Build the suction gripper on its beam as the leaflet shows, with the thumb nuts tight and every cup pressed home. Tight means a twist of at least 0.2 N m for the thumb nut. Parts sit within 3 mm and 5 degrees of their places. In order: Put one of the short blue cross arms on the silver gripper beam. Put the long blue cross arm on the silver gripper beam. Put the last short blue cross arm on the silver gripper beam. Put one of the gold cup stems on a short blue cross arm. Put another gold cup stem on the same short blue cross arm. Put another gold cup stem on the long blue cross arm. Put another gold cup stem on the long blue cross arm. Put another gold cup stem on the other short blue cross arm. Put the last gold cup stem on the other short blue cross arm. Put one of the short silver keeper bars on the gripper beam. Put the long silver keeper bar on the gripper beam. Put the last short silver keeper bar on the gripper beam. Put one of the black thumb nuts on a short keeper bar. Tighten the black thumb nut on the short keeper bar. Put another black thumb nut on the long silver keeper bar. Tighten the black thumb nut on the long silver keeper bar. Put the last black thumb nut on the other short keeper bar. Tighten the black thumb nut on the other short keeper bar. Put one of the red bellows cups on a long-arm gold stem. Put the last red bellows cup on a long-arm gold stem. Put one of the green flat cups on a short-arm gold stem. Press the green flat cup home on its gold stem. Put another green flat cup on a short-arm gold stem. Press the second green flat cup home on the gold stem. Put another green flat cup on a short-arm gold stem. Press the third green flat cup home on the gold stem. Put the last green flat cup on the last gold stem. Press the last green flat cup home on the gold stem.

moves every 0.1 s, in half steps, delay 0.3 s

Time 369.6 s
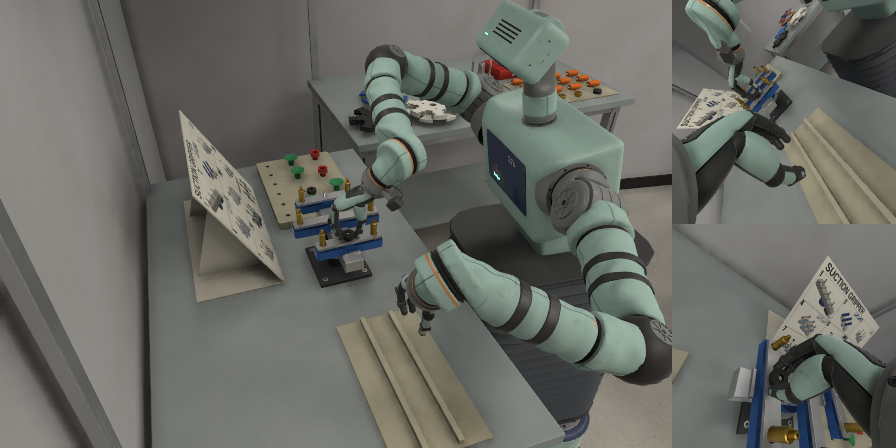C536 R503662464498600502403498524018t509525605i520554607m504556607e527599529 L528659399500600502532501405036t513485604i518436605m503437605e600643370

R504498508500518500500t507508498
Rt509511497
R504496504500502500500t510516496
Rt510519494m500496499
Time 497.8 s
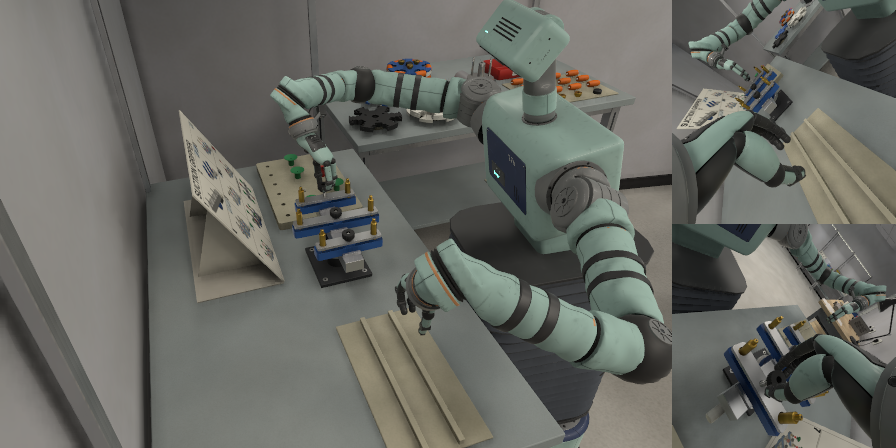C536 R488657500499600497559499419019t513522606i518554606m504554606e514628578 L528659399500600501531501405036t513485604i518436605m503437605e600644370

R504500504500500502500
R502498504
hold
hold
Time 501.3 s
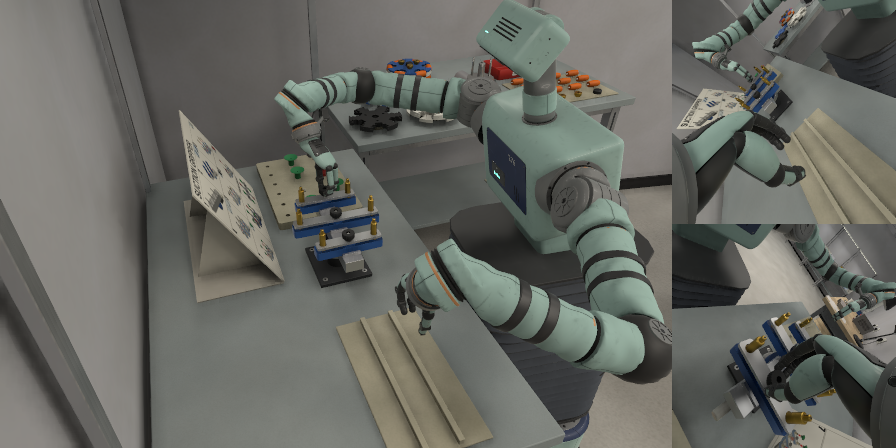C536 R489660500496600499559501419019t513522606i518554606m504554606e514629579 L528659399500600501531501405036t513485604i518436605m503437605e600644370

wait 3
R502498504500508500500
R502498502498516500500
R500498502498524500500
R500498502500532498500
R500498502500534498500
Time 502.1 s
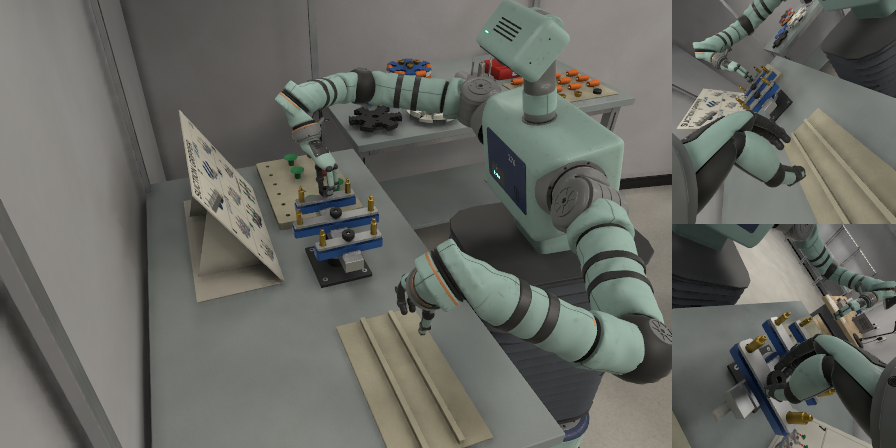C536 R489660500496600499557501418019t513522606i518554606m504554606e514629580 L528659399500600501531501405036t513485604i518436605m503437605e600644370

R500498502498534500500
R502498504498536500500
R502498504498536498500
R500498504498534498500
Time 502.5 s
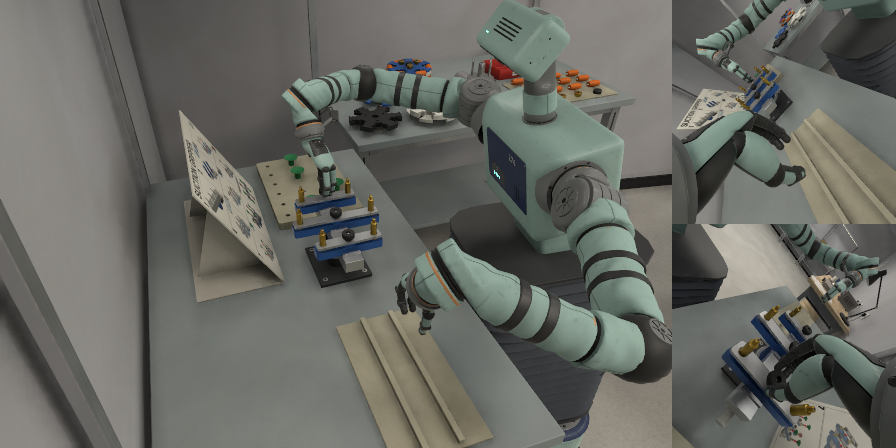C536 R488660500496600499535501406019t512522606i518554606m504554606e516629586 L528659399500600501531501405036t513485604i518436605m503437605e600644370

R500496504500534500500e508482516
R500496504500536500500
R500496502498536500500
R500498502498534500500
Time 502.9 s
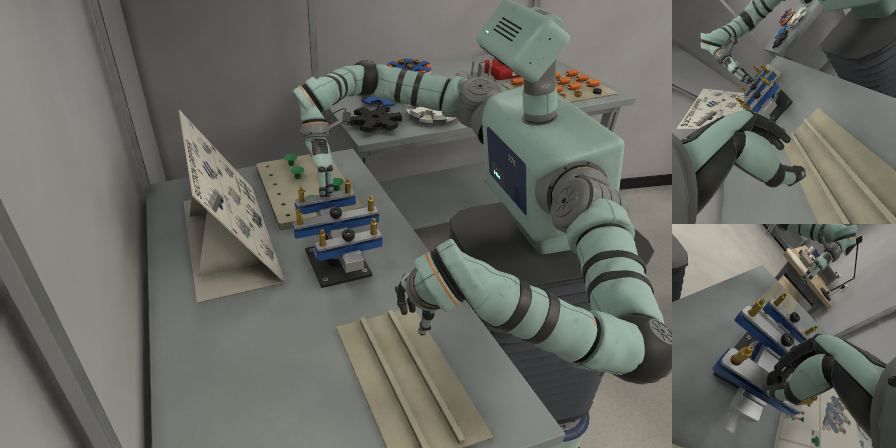C536 R488660501497600499511499401019t512522606i518554606m504554606e518627589 L528659399500600502531501405036t513485604i518436605m503437605e600644370

R500498502498534500500
R502498502498534500500
R502498502498534500500
R500498502500536500500
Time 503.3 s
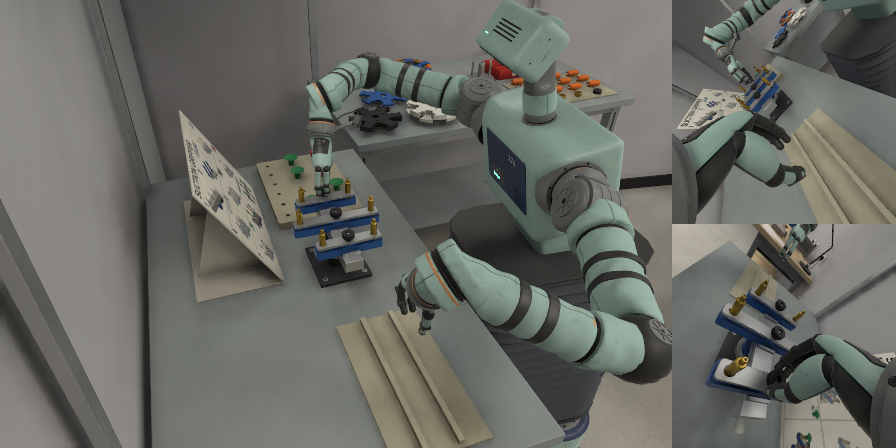C536 R488660502497600499481499402019t512522606i518555606m504554606e520622593 L528658399500600501531501405036t513485604i518436605m503437605e600644370

R500498504500536500500
R502498504498534500500
R502498504498534500500
R500498504500536500500
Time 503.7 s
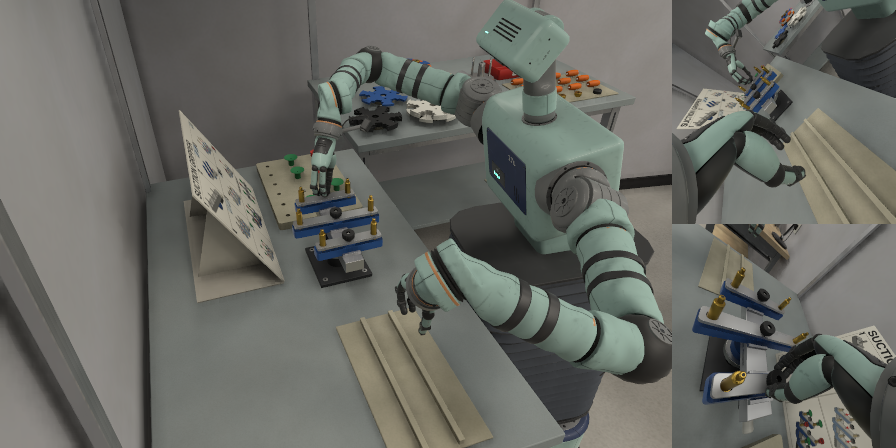C536 R488660502497600499458498409019t512522606i518554606m504554606e521619593 L528659399500600501531501405036t513485604i518436605m503437605e600644370

R500498504500536500500
R502498504500534500500
R500498504500534500500
R500498502500536500500
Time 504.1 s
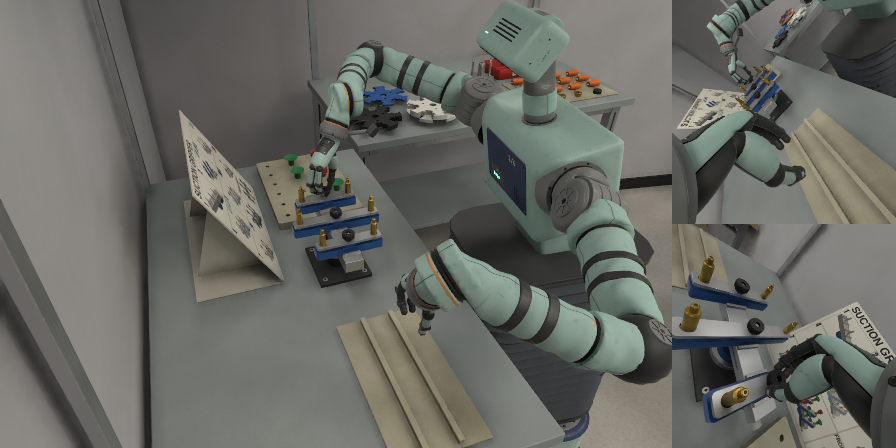C536 R488660503497600500433498426019t512522606i518555606m504554606e521615592 L528659399500600501531501405036t513485604i518436605m503437605e600644370

R502498502500536500500
R502498504500534500500
R502498504500534500500
R502498504500536500500
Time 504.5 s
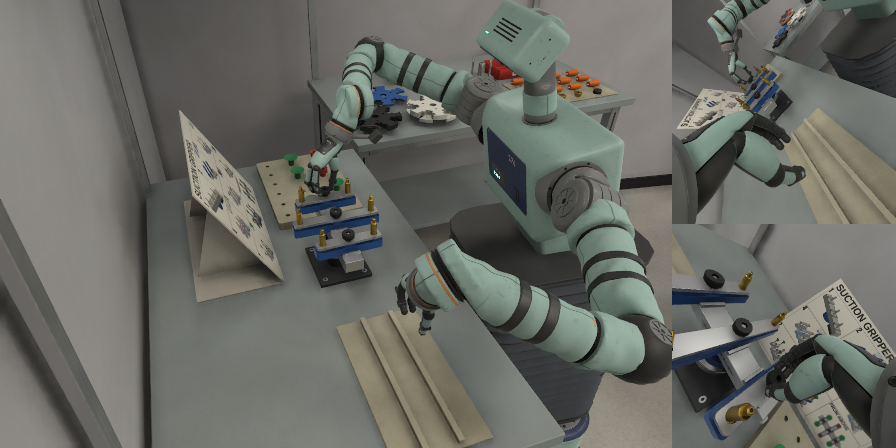C536 R488660504497600500418498443019t513522606i518555606m504554606e521612589 L528659399500600501532501405036t513485604i518436605m503437605e600644370

R502498504500534502500
R502498504500534502500
R502498504500536500500
R502498504500536500500
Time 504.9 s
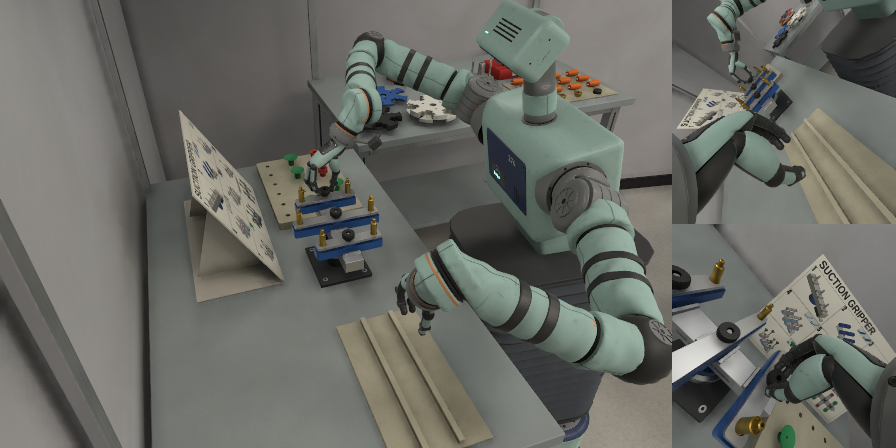C536 R489660504498600501406498467019t513522606i519555606m504554606e521607584 L528659399500600501531501405036t513485604i518436605m503437605e600644370

R502498502500534500500
R502498502500534500500
R502498504500534500500
R502498504500534500500
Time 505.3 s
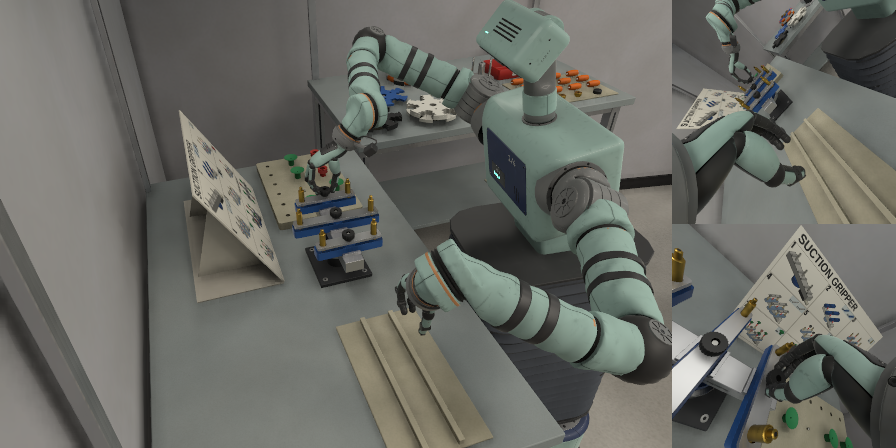C536 R489660504498600502400498497019t513522606i519555606m504554606e521601576 L528659399500600501531501405036t513485604i518436605m503437605e600644370

R502498504500536500500
R502498504500536500500
R502498502500534502500
R502498502500534502500
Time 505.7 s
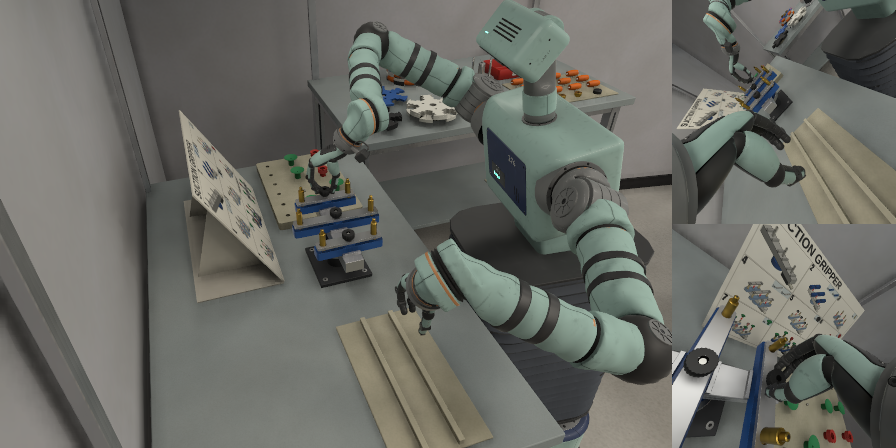C536 R490660505498600502403498524019t513522606i519555606m504554606e522597568 L528659399500600501531501405036t513485604i518436605m503437605e600644370

R504496504500534500500
R504496502500534500500
R502498502500536500500
R504498502500536500500e515482456
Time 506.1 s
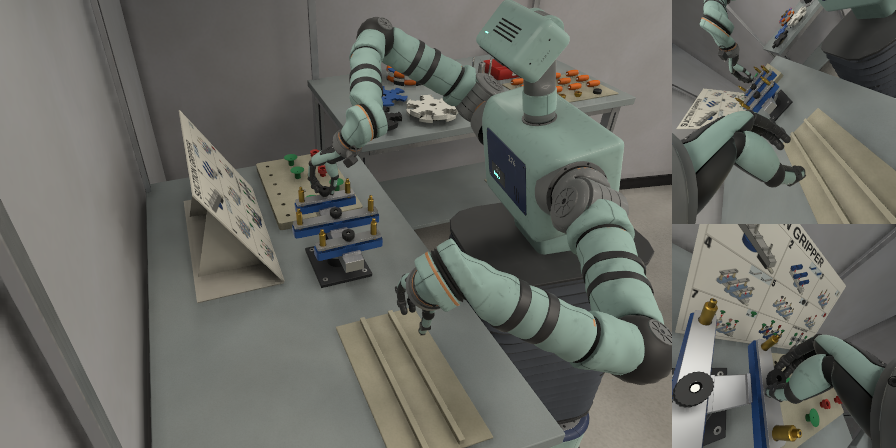C536 R491660505498600502413498548019t512522606i519555606m504554606e524592560 L528659399500600501531501405036t513485604i518436605m503437605e600644370

R504496502500534500500e519478453
R502496502500526500500e517484462
R502496502500518500500e511492470
R502496502500510500500e506498482
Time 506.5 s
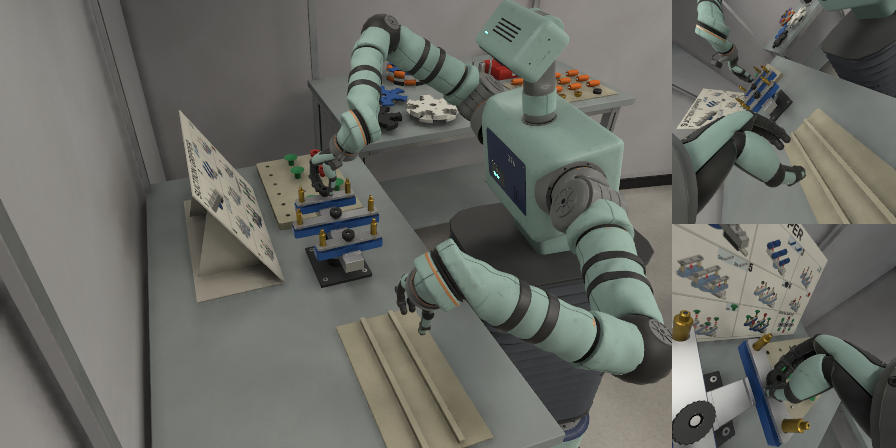C536 R491660504499600502429498570019t512523606i519555606m504554606e527588551 L528659399500600501531501405036t513485604i518436605m503437605e600644370

hold
hold
hold
Rt500501500i499500500m500500499
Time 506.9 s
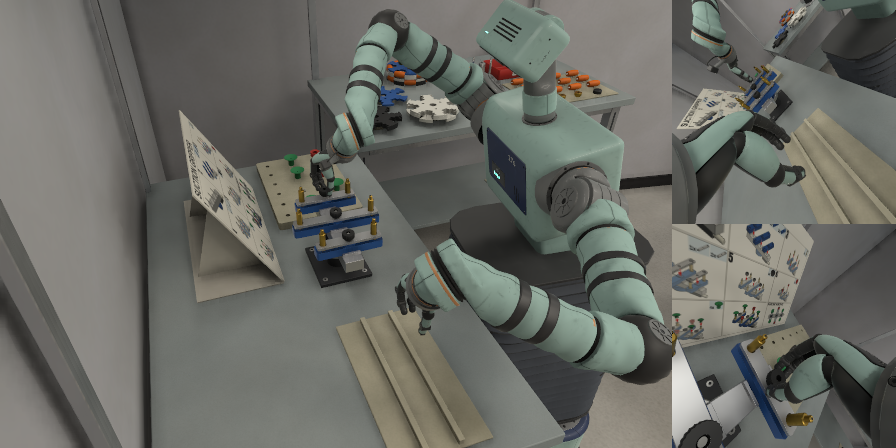C536 R492660504500600503438498578019t512523606i519555606m504554606e529586548 L528659399500600501531501405036t513485604i518436605m503437605e600644370

Rt500499500i500499500m500499500
Ri500501500m500501500
Rt500499500i500501500m500501500
Rt500498500i500502500m500502500
Rt500497500i500503500m500503500
Rt500493499i500507499m500507499
Rt501495499i500505499
Rt501497499i499503499m500503499
Rt501500499i499500500
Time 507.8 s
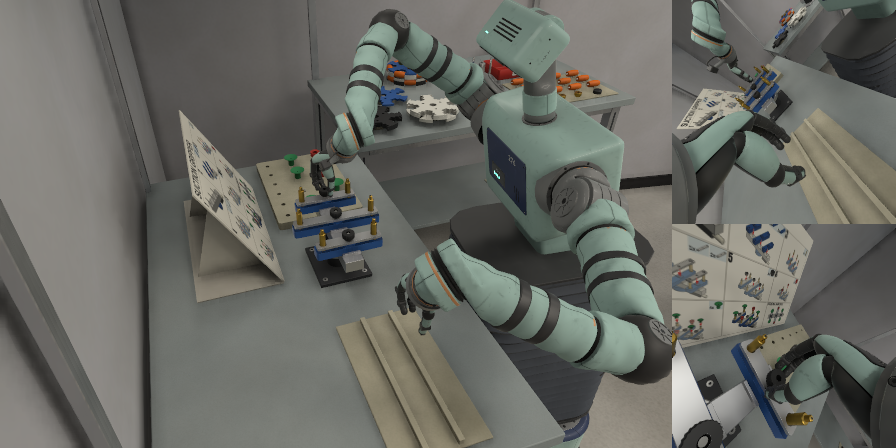C536 R492660504500600503438498578026t512519606i519559606m503558606e529586547 L528659399500600501531501405036t513485604i518436605m503437605e600644370

R502498502
Rt500501500
R502498502500494500500
R502498502500482500500
R502498504500466500500
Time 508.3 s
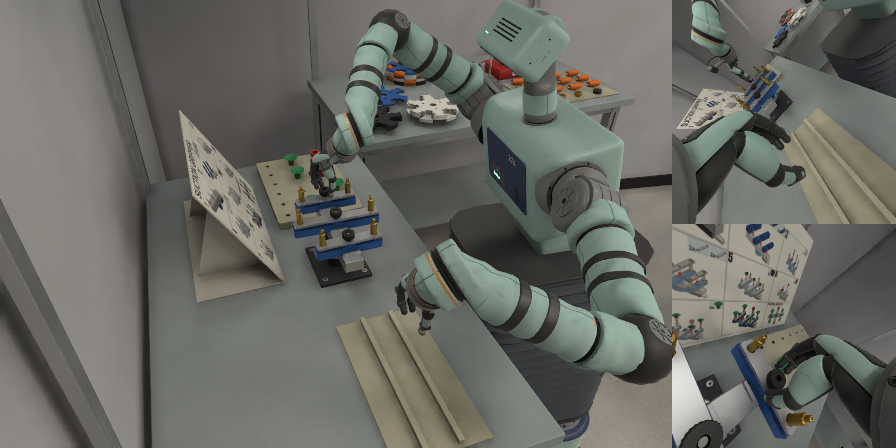C536 R492660504500600503438498578034t513516604i518563605m503562605e529586547 L528659399500600501531501405036t513485604i518436605m503437605e600644370

R502498504500450500500
R502498504498436500500
R502498504498422500500
R502498504500414500500
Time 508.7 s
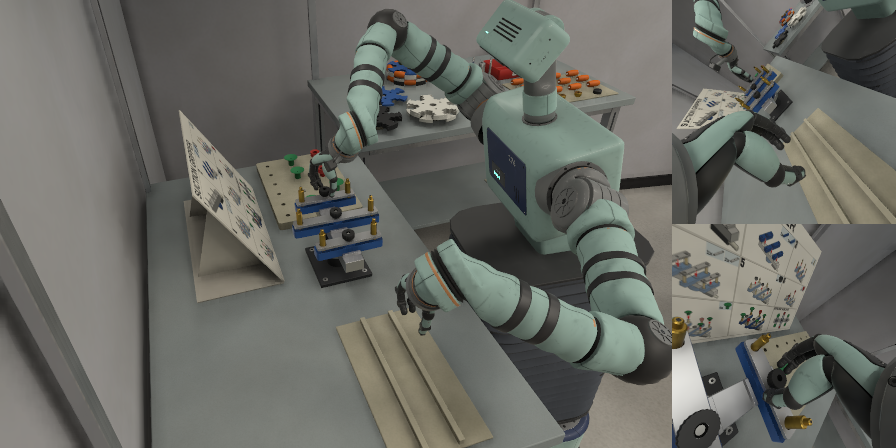C536 R491660504500600503424498565033t513516605i518562605m503562605e527587554 L528659399500600502531501405036t513485604i518436605m503437605e600644370

R500498502500410500500
R500498502498410500500
R502498502498410500500
R502498502498410500500
